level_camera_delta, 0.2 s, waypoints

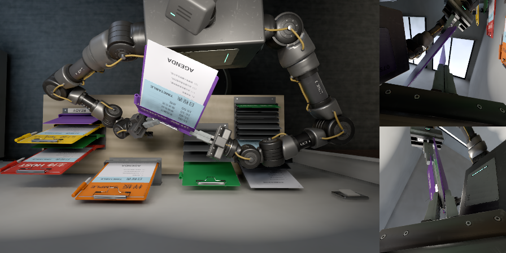R -131 915 57, 77 -62 13, 34 57 75, 12. L 4 849 9, -92 0 39, -39 -15 -91, 0. Base. Camera 2106, -1 100 4, 100 1 0

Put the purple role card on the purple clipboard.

R501499501501500499488 L497508508501502500500 B500500500
